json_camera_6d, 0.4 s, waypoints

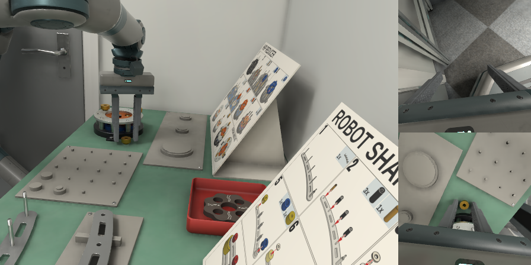R -191 9 930, -9 94 34, -95 2 -30, 38. L -464 460 1304, 36 91 21, -25 31 -92, 128. Camera 1218, 8 -93 -35
{"right": {"position": [-0.191, 0.009, 0.930], "rotation": [0.293, 0.352, -0.889, -0.952, 0.024, -0.304], "gripper": 0.038}, "left": {"position": [-0.464, 0.460, 1.304], "rotation": [0.900, -0.281, -0.335, -0.246, 0.308, -0.919], "gripper": 0.128}}

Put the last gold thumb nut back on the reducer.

{"right": {"position": [-0.191, 0.013, 0.932], "rotation": [0.290, 0.353, -0.889, -0.953, 0.025, -0.301], "gripper": 0.038}, "left": {"position": [-0.464, 0.460, 1.304], "rotation": [0.899, -0.281, -0.335, -0.246, 0.309, -0.919], "gripper": 0.128}}
